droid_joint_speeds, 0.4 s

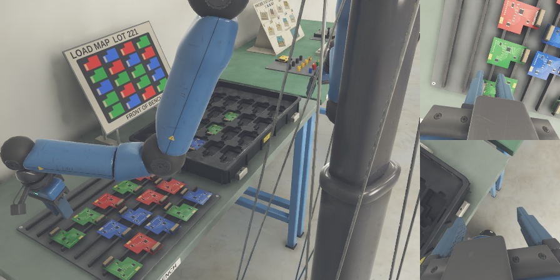R joints 51 -11 121 10 -86 -23, 341 -473 114, 39 -20 -90, -45 -89 0, 94. L joints 50 15 84 14 -105 -112, 392 510 64, 11 -24 -96, -90 -43 0, 25. Torso joints 799. Base. Camera -479 665 729, 69 -51 -51, -62 -79 -4

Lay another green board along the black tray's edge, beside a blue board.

[0.00, 0.00, 0.00, 0.00, 0.00, 0.00, 0.00, 0.10, 0.16, -0.33, -0.04, 0.11, -0.34, 0.74, 0.000, 0.000, 0.000, 0.000]
